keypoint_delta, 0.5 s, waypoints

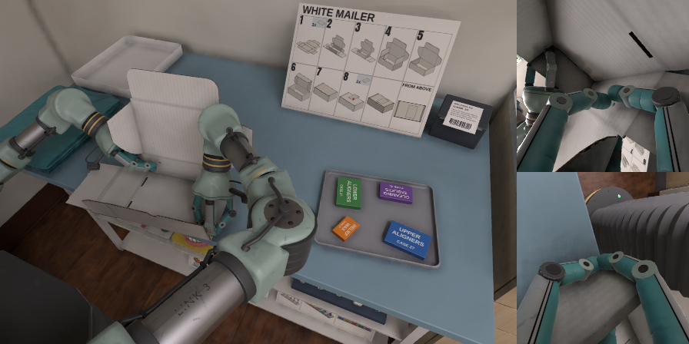R -143 625 373, -18 86 -48, -88 -36 -31, 6, tips 0 -11 145, 8 -5 143, -3 12 142. L -298 589 540, 73 61 -30, -47 77 43, 14, tips 0 15 140, -2 1 135, -26 9 145. Base. Camera 1511, -4 76 65, 100 6 0

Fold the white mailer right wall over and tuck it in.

R500504503494499497504503501t500514492i481496488m508483491 L505505503502491490490511500t500502501i500500500m535497486 B500501500
